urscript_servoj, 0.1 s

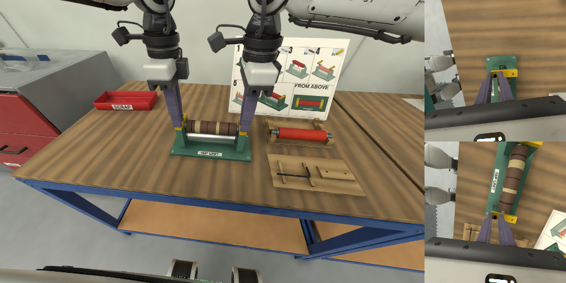R joints 115 17 -96 83 -67 94 -28, 467 -51 126, 0 0 -100, 100 6 0, 17. L joints 135 24 -126 90 -49 80 142, 470 139 126, 0 1 -100, 100 6 0, 17. Torso joints 205. Base. Head 6 46. Camera 150 8 376, 69 7 -72, 10 -100 0
servoj([2.0043, 0.3033, -1.6801, 1.4499, -1.1671, 1.6436, -0.4888]) # right
rq_move(220) # right
servoj([2.3529, 0.4174, -2.1925, 1.5699, -0.8594, 1.3958, 2.4839]) # left
rq_move(220) # left
set_torso([0.205])
set_base([0.000, 0.000, 0.0000])
set_head([0.0982, 0.7983])

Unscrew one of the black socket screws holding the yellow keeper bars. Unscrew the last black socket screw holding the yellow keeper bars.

servoj([2.0356, 0.2977, -1.7251, 1.4486, -1.1335, 1.6158, -0.0393]) # right
rq_move(208) # right
servoj([2.2934, 0.4513, -2.1023, 1.5686, -0.9288, 1.4478, 2.0616]) # left
rq_move(208) # left
set_base([0.000, 0.000, -0.0003])
